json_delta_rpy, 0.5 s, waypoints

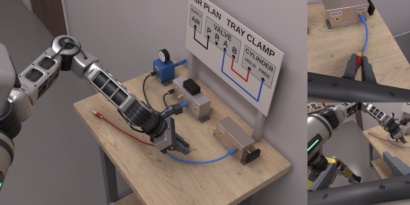R 312 -50 334, -31 84 -45, 93 37 5, 110. L 526 355 77, 67 5 -74, 7 -100 0, 14. Base. Camera 472 -478 1079, -4 72 -70, 100 5 0

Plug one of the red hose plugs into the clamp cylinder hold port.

{"right": {"position": {"x": 0.1, "y": -0.2, "z": -0.3}}, "left": {"position": {"x": 67.5, "y": 56.8, "z": -16.4}, "rotation": {"roll": 0.4, "pitch": -0.3, "yaw": 30.5}, "grip": 0.00}}
